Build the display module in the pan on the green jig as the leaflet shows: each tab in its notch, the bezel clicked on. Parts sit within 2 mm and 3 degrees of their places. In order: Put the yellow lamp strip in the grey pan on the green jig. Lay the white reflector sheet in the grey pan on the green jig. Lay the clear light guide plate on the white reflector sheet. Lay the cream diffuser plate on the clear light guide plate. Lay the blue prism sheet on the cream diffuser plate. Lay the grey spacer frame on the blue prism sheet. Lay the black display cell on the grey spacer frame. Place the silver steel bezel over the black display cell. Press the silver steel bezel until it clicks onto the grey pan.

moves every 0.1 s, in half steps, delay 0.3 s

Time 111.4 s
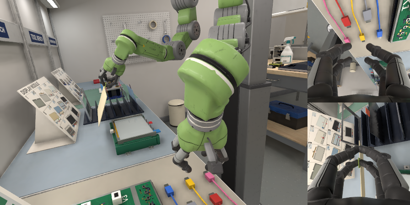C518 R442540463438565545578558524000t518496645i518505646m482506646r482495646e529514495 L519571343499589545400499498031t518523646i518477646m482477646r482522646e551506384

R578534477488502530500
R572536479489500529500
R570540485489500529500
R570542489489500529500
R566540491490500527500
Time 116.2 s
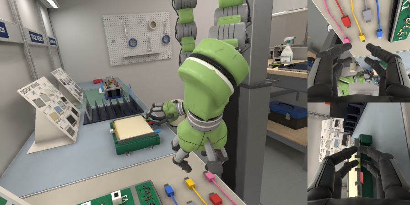C518 R484583451410528533533594510010t518486646i518512646m482513646r482487646e545528498 L519571343499589545400499498031t518523646i518477646m482477646r482522646e551506384

Rm500499500r500502500
hold
R508498503
R524496504
R535484508
R539466513
R529448519500500496500
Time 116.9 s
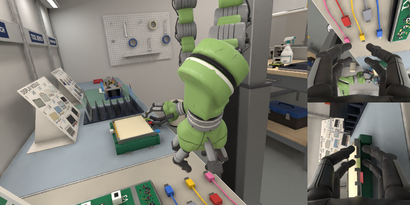C518 R486583451410528533533594510015t518485647i518516646m482516647r482484647e546528499 L519571343499589545400499498031t518523646i518477646m482477646r482522646e551506384

R511432528501498488500
R493434537503498479500
R479448541504496471500e498478563
R470462540503496468500
R470466539503494468500
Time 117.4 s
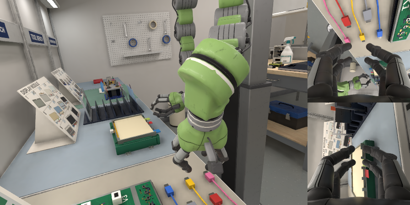C518 R492571456412535531540591511015t518485647i518516646m482516647r482484647e546526513 L519571343499589545400499498031t518523646i518477646m482477646r482522646e551506384

R470466536504494467500
R471468538504494465500
R470468540502494466500
R472468540503494468500
R472466540503494468500
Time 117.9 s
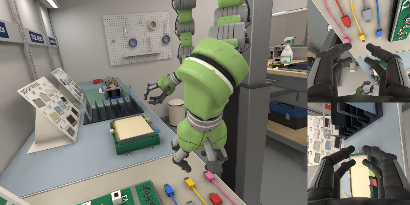C518 R484562466426560528566573517015t518485647i518516646m482516647r482484647e548521525 L519571343499589545400499498031t518523646i518477646m482477646r482522646e551506384

R472466540502494466500
R470468540504494465500
R470468539504494467500
R469468541503494468500
R468468546502494466500
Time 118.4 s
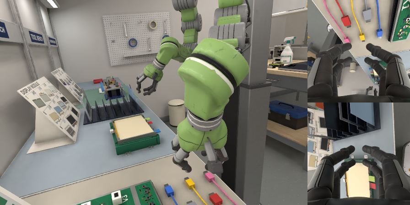C518 R477555476447581526585548523015t518485647i518516646m482516647r482484647e551516524 L519571343499589545400499498031t518523646i518477646m482477646r482522646e551506384

R465468558504492465500
R463468572503494468500
R461472587503496474500
R463480595503496483500
R466496591503496488500
